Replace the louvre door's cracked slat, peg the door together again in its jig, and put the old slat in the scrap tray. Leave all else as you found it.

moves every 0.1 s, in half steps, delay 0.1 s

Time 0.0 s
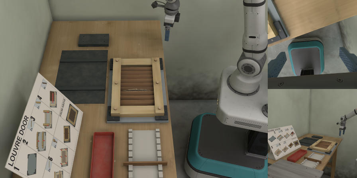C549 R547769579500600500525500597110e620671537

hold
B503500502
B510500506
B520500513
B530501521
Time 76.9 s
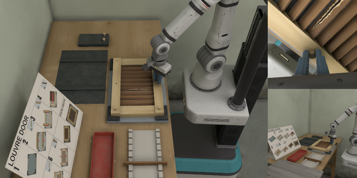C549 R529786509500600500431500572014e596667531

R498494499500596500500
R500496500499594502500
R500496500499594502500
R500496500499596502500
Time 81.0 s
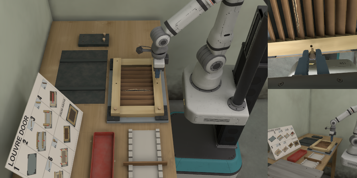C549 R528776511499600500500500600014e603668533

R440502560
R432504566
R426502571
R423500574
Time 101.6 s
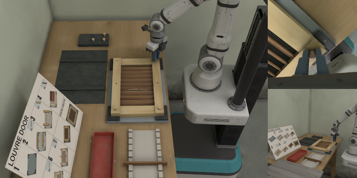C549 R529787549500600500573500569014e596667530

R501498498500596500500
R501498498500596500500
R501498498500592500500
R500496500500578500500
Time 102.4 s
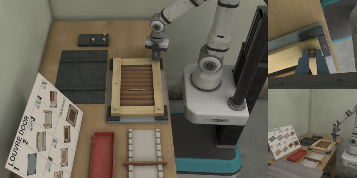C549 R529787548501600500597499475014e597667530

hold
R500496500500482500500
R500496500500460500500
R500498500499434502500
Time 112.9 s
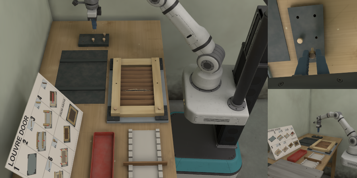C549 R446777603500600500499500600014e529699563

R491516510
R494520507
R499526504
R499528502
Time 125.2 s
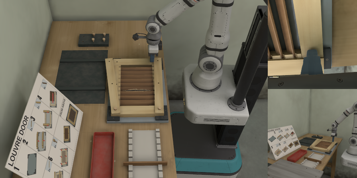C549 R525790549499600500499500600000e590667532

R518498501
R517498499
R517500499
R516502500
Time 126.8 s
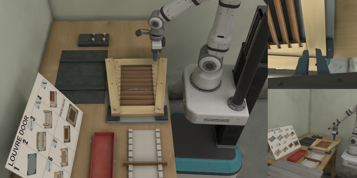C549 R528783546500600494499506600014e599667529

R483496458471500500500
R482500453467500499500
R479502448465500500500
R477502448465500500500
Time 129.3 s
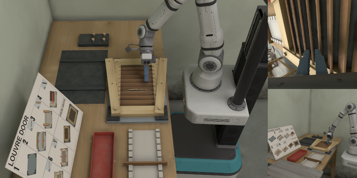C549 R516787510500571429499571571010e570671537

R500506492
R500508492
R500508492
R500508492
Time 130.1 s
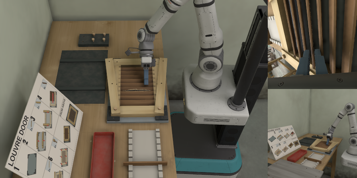C549 R516789507500571429499571571010e567671537

R500508494
R498508493
R498508491
R498508491
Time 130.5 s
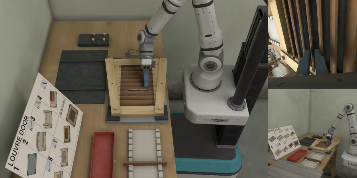C549 R516791505500571430499570571010e565672536

R500506494
R499504496
hold
hold
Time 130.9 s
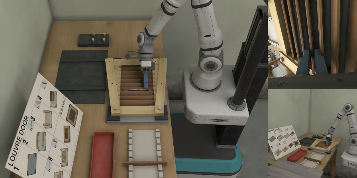C549 R515793504500571429499571571010e564672536

hold
R500500500500500500497
R500500500500500500505
hold
R500500500500500500505
hold
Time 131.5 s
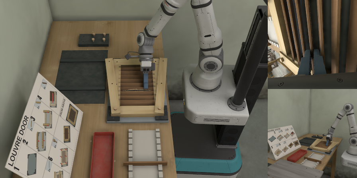C549 R515793503500571429499571571006e564672536

hold
hold
hold
R500500500500500500505
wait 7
R501496502
R501494504
R502492507
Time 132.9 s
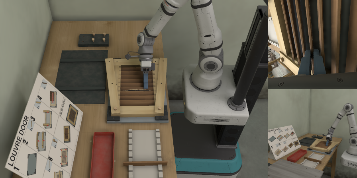C549 R515792504500571429499571571005e564672536

R502492509
R502492507
R500492506
R500492506
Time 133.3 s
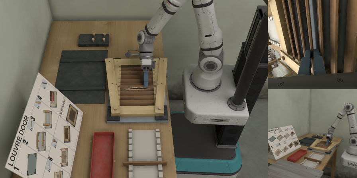C549 R516791505499571429499571571005e566672536

R500492506
hold
hold
R500498500
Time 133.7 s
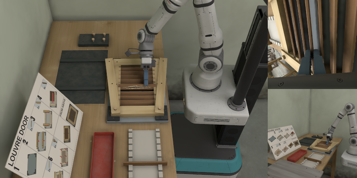C549 R516790506500571430499570571005e567671537

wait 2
R499496502
R500492506
R499488510
R499486510
R501486511
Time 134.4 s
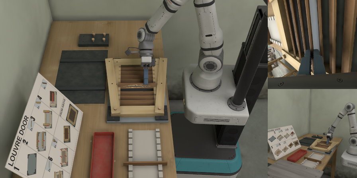C549 R515789507500571430499570571005e568671537

R501488511
R501490511
R500492508
hold
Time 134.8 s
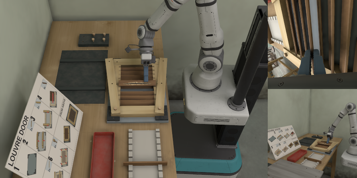C549 R516786509500571429499571571005e570670537

R499496502
hold
hold
hold
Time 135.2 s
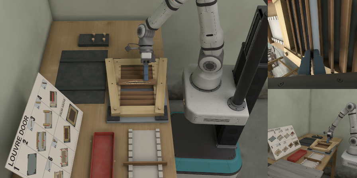C549 R516785510500571429499571571005e570670537

R501496504
R502490509
R500480515
R498472514
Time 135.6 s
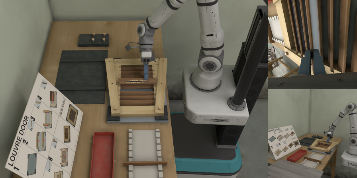C549 R516784511499571429499571571005e571670537

R494466507504498499500
R488464492508496500500
R480460476515494500500
R475460462516492500500
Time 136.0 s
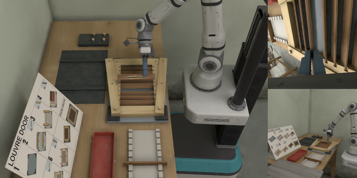C549 R514777511501574432498568574005e576669535

R475466456518486503500
R476478454519480507500
R476490452520476510500
R475498449522472510500
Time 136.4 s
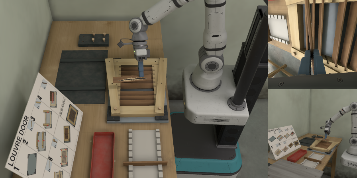C549 R509772503505582443488557581005e580668532

R475500447522470510500
R473500447521470512500
R473500447521472512500
R473502449523470513500
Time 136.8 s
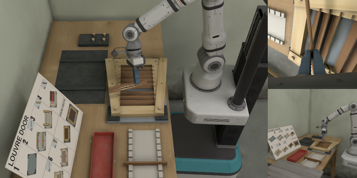C549 R504772492509591459467542584005e577669528

R475502447524470511500
R476500445522470510500
R476498445522470510500
R473498447521470512500
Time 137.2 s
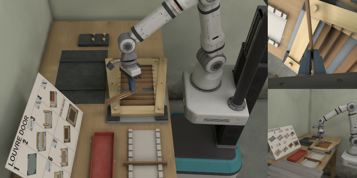C549 R499772481509597476447525581005e571670523

R471498446521470512500
R471496446521472512500
R471498448519470514500
R471500448517470515500
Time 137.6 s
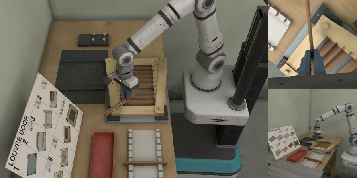C549 R493771470504600493430508571005e565673516

R469502448514470518500
R468502443511470522500
R467502441508468523500
R465502440508468523500
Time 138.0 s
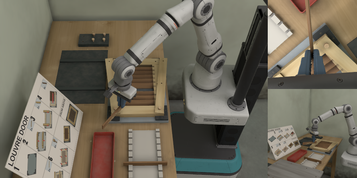C549 R487772460491600501416492554005e561675508

R462504442508468523500
R463502440508468523500
R465500440506468522500
R467500441506470522500
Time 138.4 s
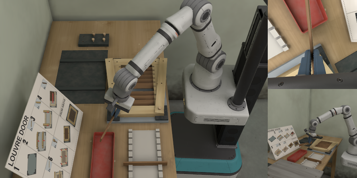C549 R479772447475597504409476533005e559678501

R468502443507470521500
R472504444507472521500
R472504451507474519500
R477502456506478516500
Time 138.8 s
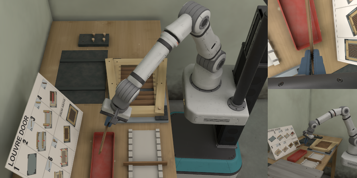C549 R473773436461592502409462513005e557682495

R481506465504480514500
R483514472503484511500
R487524480
R488530482
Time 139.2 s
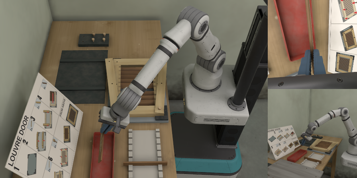C549 R469775429453588499412453500005e555684491

R490532485
R491530487
R493526490
R496520493
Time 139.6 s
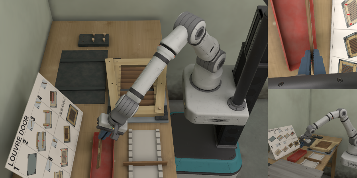C549 R467781426453588499412453500005e552688487

hold
R500502500
hold
hold
R501508498
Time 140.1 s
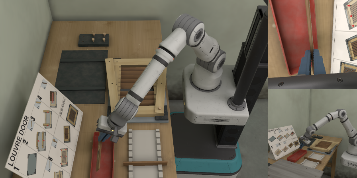C549 R467783426453588499412453500005e551689486

R501518498
R501528498
R501532498
R501530498
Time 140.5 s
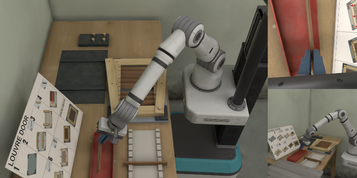C549 R467786425453588499412453500005e550690485

R501528496
R501520498
R499516498
R499512498
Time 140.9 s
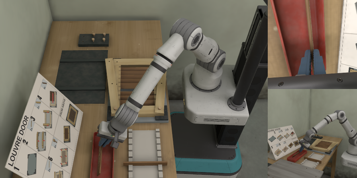C549 R467792425453588499412453500005e549692483

R501512498
hold
hold
hold
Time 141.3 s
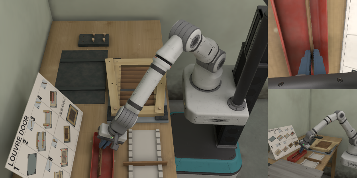C549 R467794424453588499412453500005e548693482

R500500500502500501515
R500500500502500501514
hold
hold
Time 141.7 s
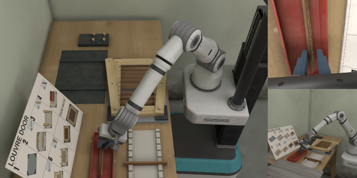C549 R467794424453588500412453499019e548693482

hold
hold
R504494499
R507488498
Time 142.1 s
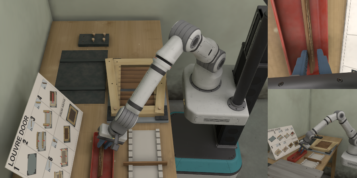C549 R467794424453588500412453499019e548693482

R509482498
R509482498
R511484499
R510484501
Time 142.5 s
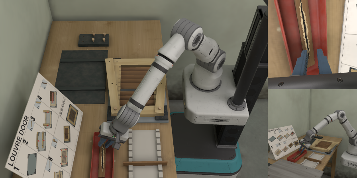C549 R468791424453588500412453499019e550692482

R510484503
R508484502
R508486502
R506486500
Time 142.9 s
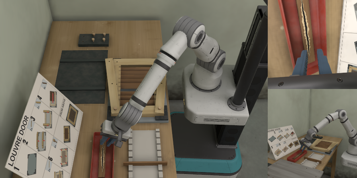C549 R470788424453588500412453499019e552690484

hold
hold
hold
hold
R504494501
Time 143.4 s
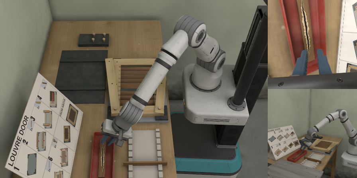C549 R471787424453588500412453499019e552689484

R508486500
R512474501
R516466500
R521464500498502499500
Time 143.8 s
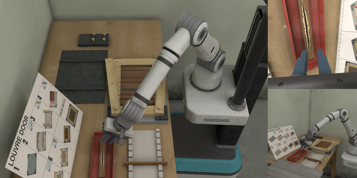C549 R473783424453588500412453499019e554688485

R524468496498506499500
R524476494497514497500
R527488493495520495500
R529496492494528492500
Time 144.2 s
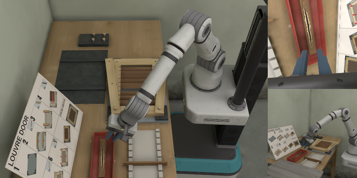C549 R477778424454589501411454506019e558685487

R532500490492532492500
R537502487492534492500
R539502488490536491500
R539500486490536491500
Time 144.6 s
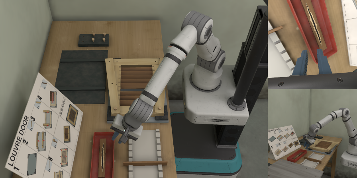C549 R484778422460591506413460528019e559685485

R539500486490536491500
R539500486493536490500
R539500486493538490500
R539500486490538491500
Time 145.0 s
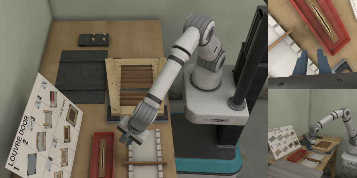C549 R492778419468594509421468552019e560686483

R541500487490536491500
R541498487490536491500
R539500486491536489500
R539502486491536489500
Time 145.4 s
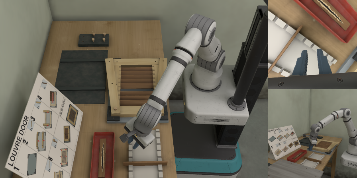C549 R500778416476597510435477572019e561686482

R541502489491536489500
R541502487492536492500
R539502486492536492500
R539500486490536491500
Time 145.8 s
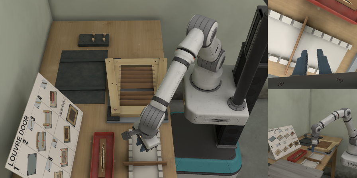C549 R508778413485598509454485588019e563686481

R539500486491536489500
R538498484490536491500
R536500483492534492500
R531500486492530492500
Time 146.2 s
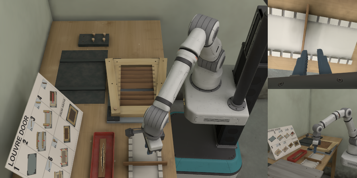C549 R516778410493600505477493597019e564686481

R528500489494526492500
R523504492493522494500
R521508493495518495500
R514512496497512497500
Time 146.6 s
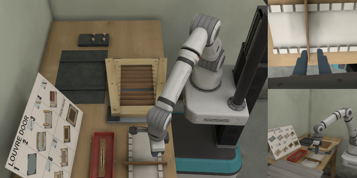C549 R521779408498600501495499600019e565685482

R507516496499508498500
R503522497
R502526501
R502524501
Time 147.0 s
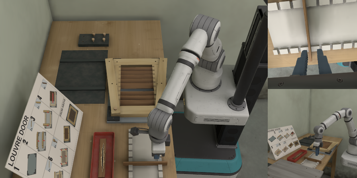C549 R523782407500600501500499600019e565685481

R502518499
R501510498
hold
hold
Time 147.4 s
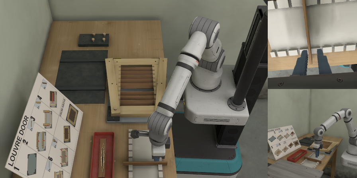C549 R523786407500600501500499600019e565687479

hold
R501504498
R500510494
R500516492
R498518491
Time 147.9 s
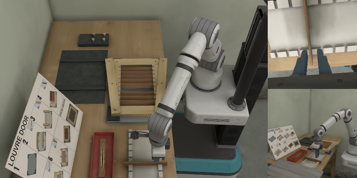C549 R523787406500600501500499600019e564687479

R500518494
R499518496
R501516496
R501516498
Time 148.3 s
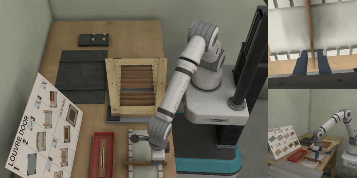C549 R523791405500600501500499600019e563689477

R502516501
R501516502
R499510502
hold
